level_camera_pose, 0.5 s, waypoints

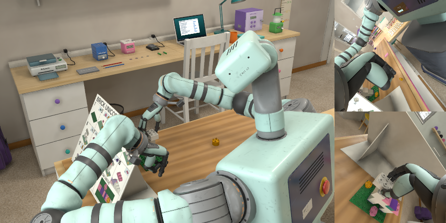R -87 642 1108, -1 100 -1, -88 -2 -48, 28, tips 13 19 104, 20 60 105, 6 60 105. L -45 586 775, 3 100 1, -84 3 -54, 0, tips 18 -37 67, 15 -40 105, 5 -37 63. Base. Camera 797, -2 45 89, 100 4 0
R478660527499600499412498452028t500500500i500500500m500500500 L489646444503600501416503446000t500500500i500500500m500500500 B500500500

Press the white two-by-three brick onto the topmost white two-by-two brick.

R478664527499600500412499453013t501506498i500497499m500497499 Lt501500500i500500501
